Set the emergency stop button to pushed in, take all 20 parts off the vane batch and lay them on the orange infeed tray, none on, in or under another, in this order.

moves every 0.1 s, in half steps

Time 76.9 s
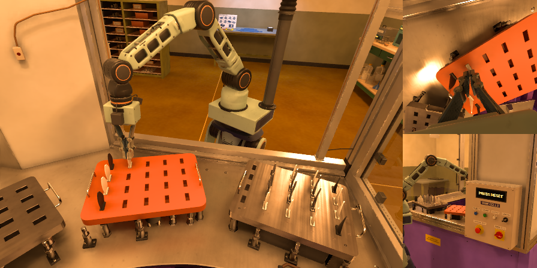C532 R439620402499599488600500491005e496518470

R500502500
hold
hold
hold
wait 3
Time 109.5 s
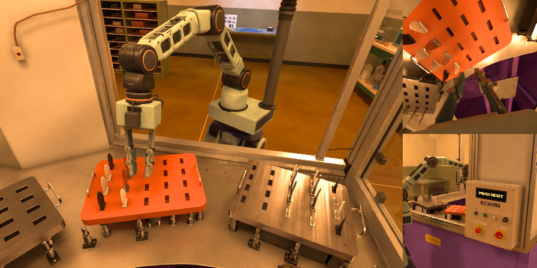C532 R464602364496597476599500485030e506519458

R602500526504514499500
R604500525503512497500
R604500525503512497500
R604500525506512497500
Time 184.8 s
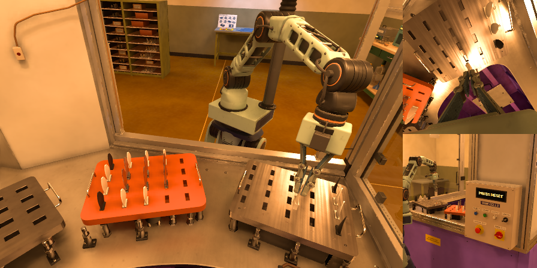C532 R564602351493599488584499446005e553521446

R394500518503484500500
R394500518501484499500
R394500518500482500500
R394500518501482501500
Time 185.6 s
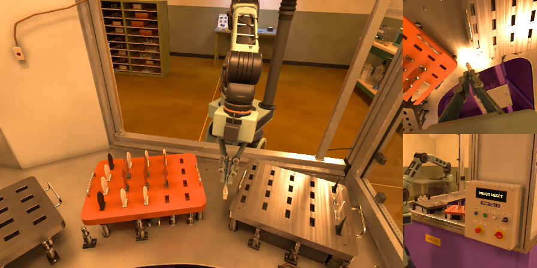C532 R517603359496599486595499470005e532514454

R396500516501484501500
R396502516500484500500
R394506518500484500500
R396512516500484500500
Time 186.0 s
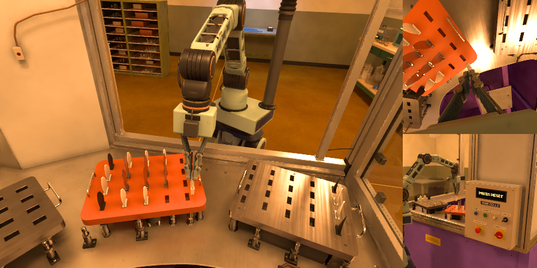C532 R494603363498599487598500482005e521516455

R409528513499486501500
R426540511499488501500
R456540508
R483532502501498501500
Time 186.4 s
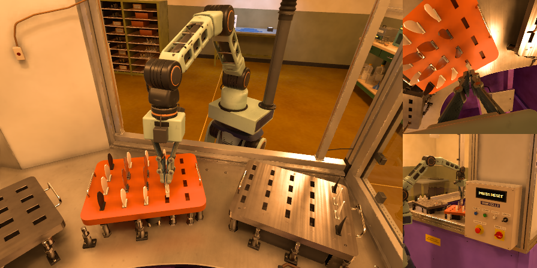C532 R477611365499599486600499491005e512520454

R499518501
hold
hold
hold
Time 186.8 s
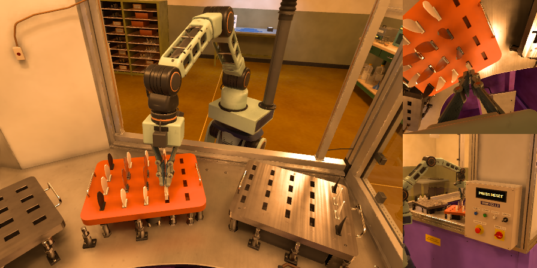C532 R477613365499599486600500491005e512521453

hold
R501502499
R501506499
R500510500
R500510500499502499500
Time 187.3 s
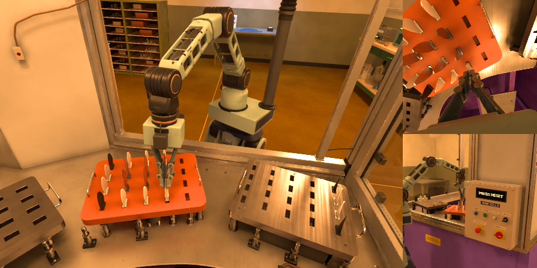C532 R477614365499599487600500491005e512521453

R500510500
R500510500500500500500
R500512500
R500512500
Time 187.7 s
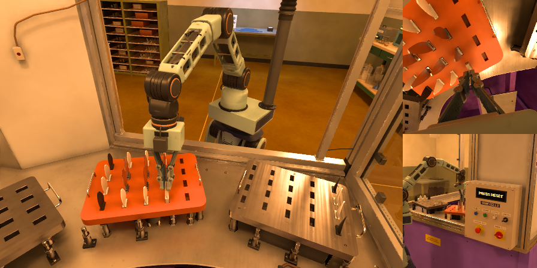C532 R477617365499599486600500490005e512522452

R500510500
R500510500
R500512500
R500510500
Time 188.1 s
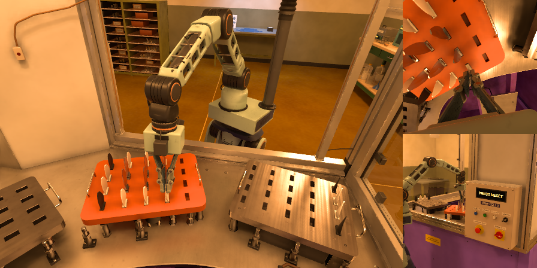C532 R477620365499599486600500490005e511522452

R500506500
R500504500500500500524
hold
hold
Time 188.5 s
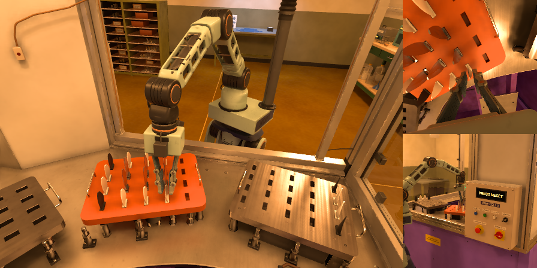C532 R477620365499599486600500490019e511523451

hold
hold
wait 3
R501478501
R507456502
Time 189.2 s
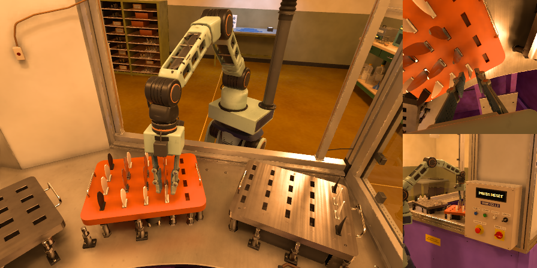C532 R477619365499599486600500490030e512522452

R531442504500504500500
R559444506500508500500
R584466510500510500500
R600488512500512500500
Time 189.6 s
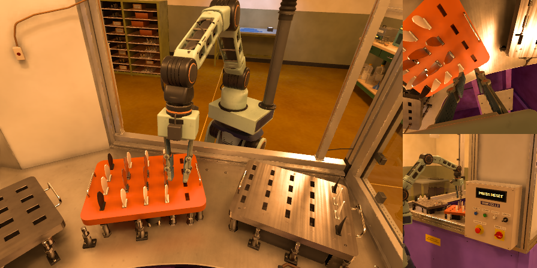C532 R487608366498599486599500486030e519515457

R604500511503512500500
R604500511503512500500
R606502512501512499500
R604500513501512499500
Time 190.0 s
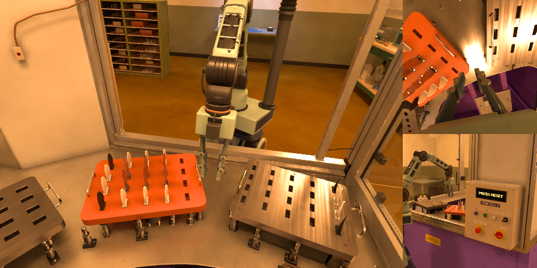C532 R513608369497599487597500476030e530510460

R604500511500512500500
R606500509500514500500e548490511
R603500512501514499500e545492508
R603500512501512499500e541496506
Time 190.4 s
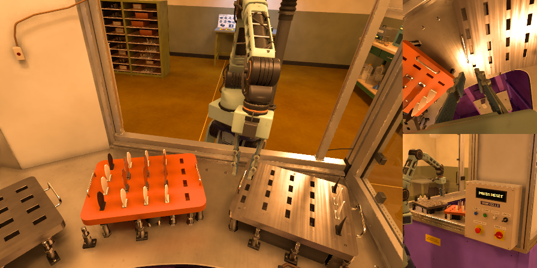C532 R533608371495599487594500467030e540507463

R604502511501512499500
R604500511501512499500
R606500512500512500500
R604500511499512499500
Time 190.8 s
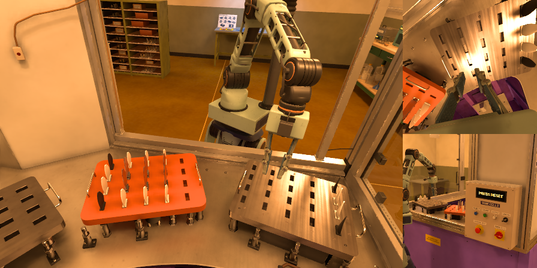C532 R559608374494599489590500457030e549507463

R606500509499512499500
R604500511501512499500
R604502511501512499500
R604500511500512500500
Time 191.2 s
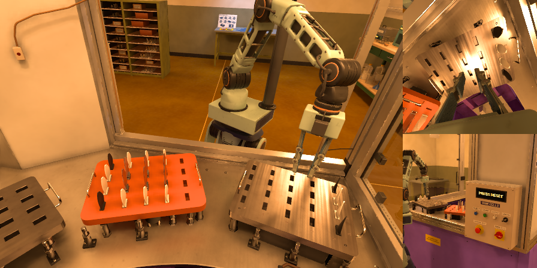C532 R582608376494599489586500449030e558510462

R606500512500512500500
R604502511500512500500
R596510510500512500500
R584514510500510497500
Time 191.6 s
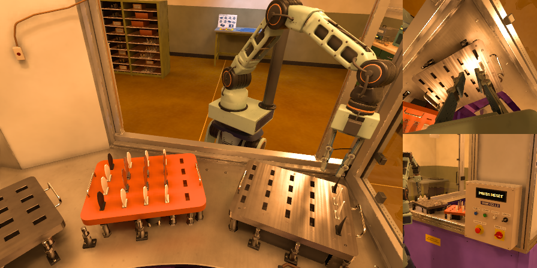C532 R605609379492599490581501441030e568514459

R556518506500506497500
R527520503
R508514500
R503504500
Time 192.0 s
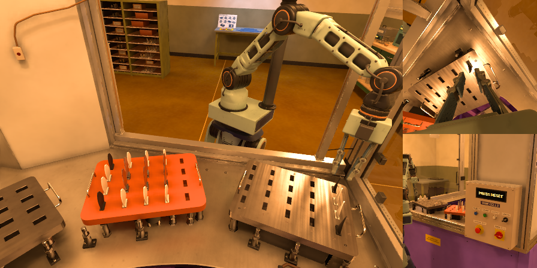C532 R613613380493599491579500439030e572517457

hold
hold
R499520501
R499538501
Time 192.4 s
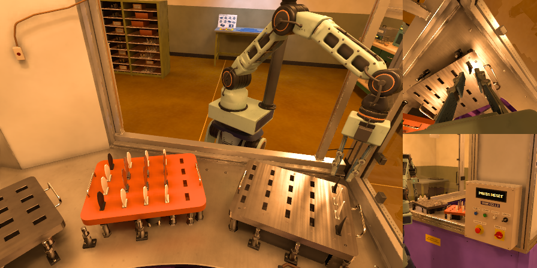C532 R613614380493599491579500439030e573518457

R499540499
R501530499
R500516500
hold
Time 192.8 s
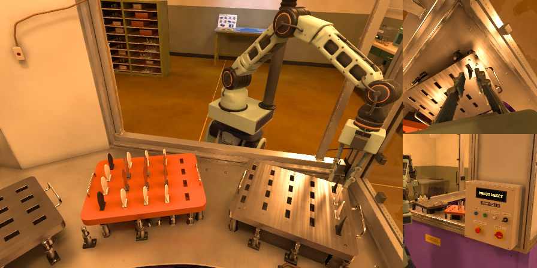C532 R613621380493599491579500439030e573519456

R500500500
R500500500500500500470
hold
hold
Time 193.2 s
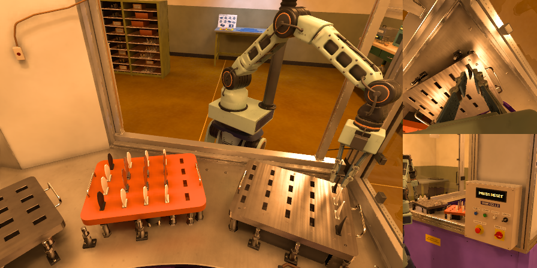C532 R613621380493599491579500439020e573519456

hold
hold
hold
hold
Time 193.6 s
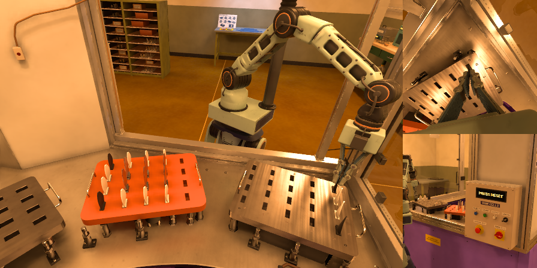C532 R613621380493599491579500439005e573519456

hold
R500476500
R497450500
R489426502
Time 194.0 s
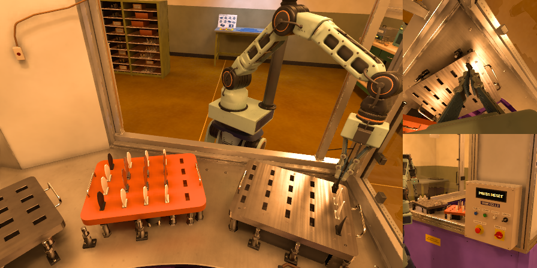C532 R612614380493599491579500439005e573518457

R474418507500498500500
R443436514500492500500
R413468523500488500500
R394490526501488501500
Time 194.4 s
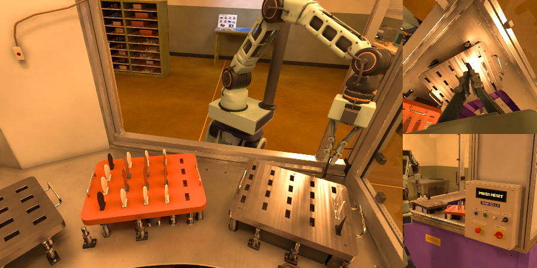C532 R598602384494599489583499444005e564509465

R394496526501488501500
R395500525501486501500
R394500526501486501500
R394500526501486501500
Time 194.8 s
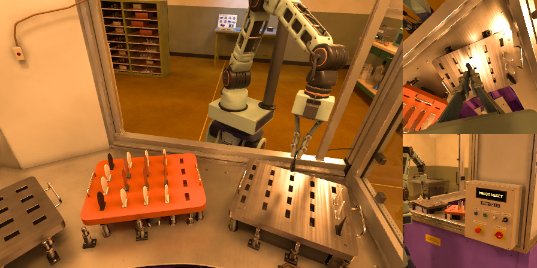C532 R577602388495599489588499452005e553502474

R394500526501486501500
R394502526503488500500
R394502526503488500500
R394500526500486500500
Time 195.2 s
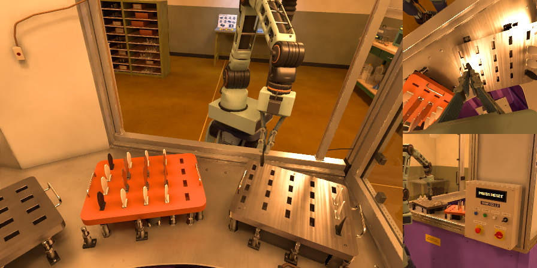C532 R551603395496599489593499462005e545499482

R395498525499486501500
R395500525501486501500
R395502525501486501500
R395500525501488501500
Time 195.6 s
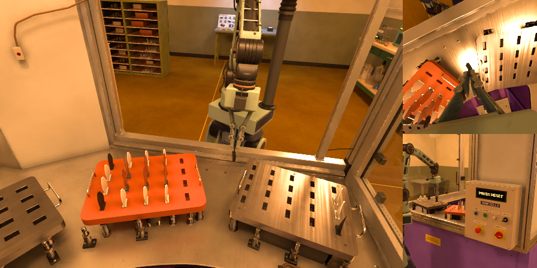C532 R527603400497599488596500473005e540497488

R392498527500488500500
R394500526500486500500
R395502525501486501500
R398506525501486501500
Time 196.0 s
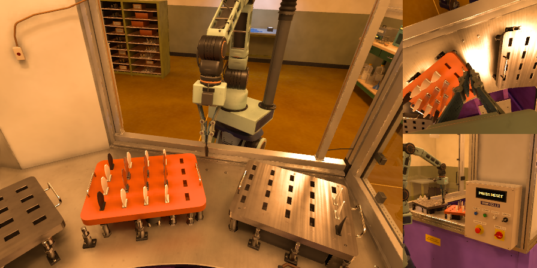C532 R507603405499599488598499481005e536497489

R398512525501486501500
R408526521499488501500
R426540516499490501500
R456540511
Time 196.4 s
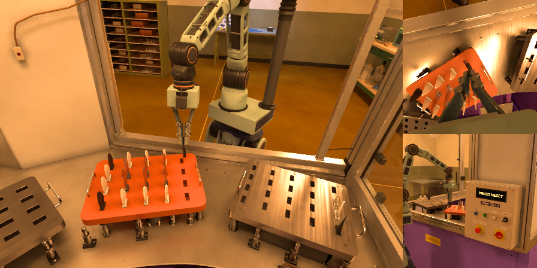C532 R485610411500599488600499491005e530499484

R483532505
R499518501
R500506500
hold
R500498500
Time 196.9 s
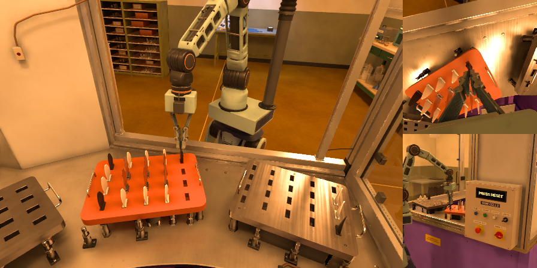C532 R484613411499599488600500491005e528500482

hold
R500500500500498500500
R499504501
R499508501
R500510500
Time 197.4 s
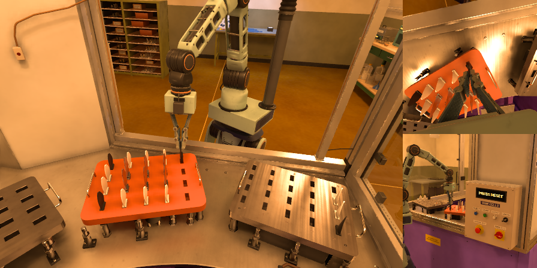C532 R484614411499599488600500492005e528500482

R500510500
R501510501
R501510501
R500512500
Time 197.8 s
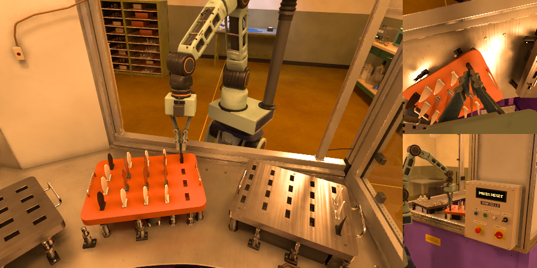C532 R484616411499599488600500492005e528500481

R500512500
R500510500
R500510500
R500510500
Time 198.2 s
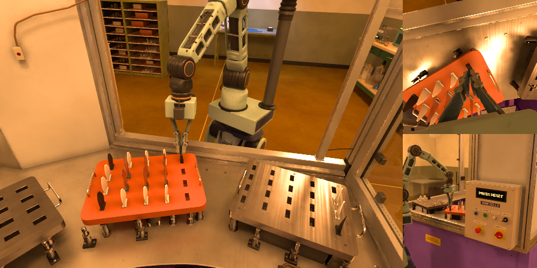C532 R484619411499599488600500492005e527501480

R500508500
R500504500500500500524
hold
hold
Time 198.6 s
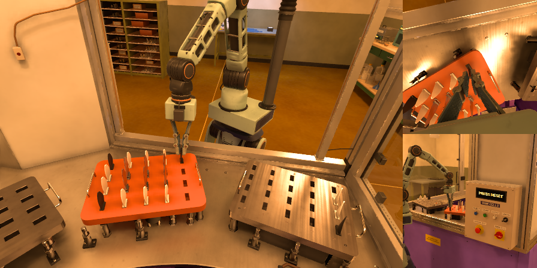C532 R484620411499599488600500492014e527501479

hold
hold
hold
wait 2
R500478500
